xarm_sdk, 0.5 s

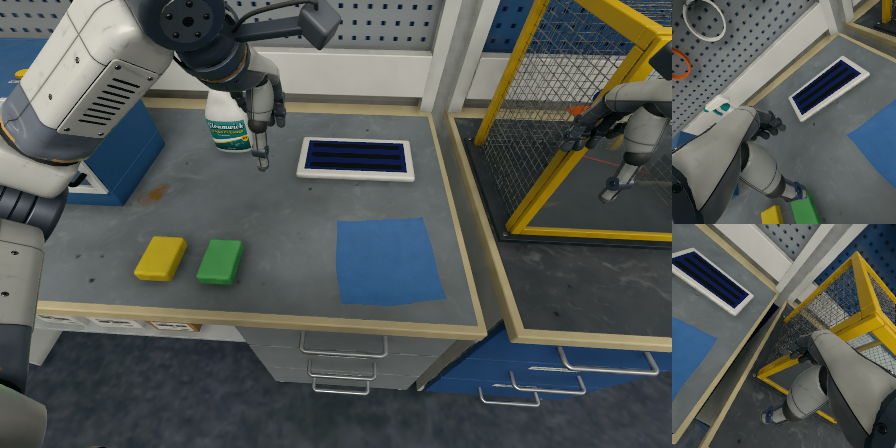R 433 -305 1088, 0 0 -100, 100 1 0, 83, tips 15 -3 124, 21 95 125, 4 97 125, -12 97 122, -28 98 106. L 464 118 1090, 0 0 -100, -100 1 0, 83, tips 15 3 124, 21 -95 125, 4 -97 125, -13 -97 122, -28 -98 106. Camera 116 5 1341, 62 4 -78, 6 -100 0
right.set_servo_cartesian([433.4, -305.4, 1088.1, -180.0, 0.0, 90.4])
right.set_gripper_position(738)
right.move_thumb(15.1, -2.8, 124.3)
right.move_index(21.0, 94.5, 125.5)
right.move_middle(4.0, 96.6, 125.3)
right.move_ring(-12.5, 96.8, 121.7)
right.move_little(-28.3, 97.8, 105.8)
left.set_servo_cartesian([463.6, 118.2, 1090.5, 179.9, 0.0, -90.3])
left.set_gripper_position(739)
left.move_thumb(15.2, 2.8, 124.3)
left.move_index(21.0, -94.6, 125.5)
left.move_middle(4.0, -96.6, 125.3)
left.move_ring(-12.5, -97.0, 121.6)
left.move_little(-28.3, -97.8, 105.8)

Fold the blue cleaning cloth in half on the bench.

right.set_servo_cartesian([420.9, -264.1, 1051.1, -180.2, 0.1, 97.2])
right.set_gripper_position(362)
right.move_thumb(15.1, 19.8, 124.4)
right.move_index(21.0, 72.3, 125.4)
right.move_middle(4.0, 73.7, 125.4)
right.move_ring(-12.5, 74.1, 121.7)
right.move_little(-27.2, 79.1, 109.5)
left.set_servo_cartesian([435.0, 79.6, 1051.9, 180.1, 0.1, -94.5])
left.set_gripper_position(362)
left.move_thumb(15.2, -19.8, 124.4)
left.move_index(21.0, -72.3, 125.4)
left.move_middle(4.1, -73.7, 125.4)
left.move_ring(-12.5, -74.0, 121.7)
left.move_little(-27.2, -79.1, 109.5)
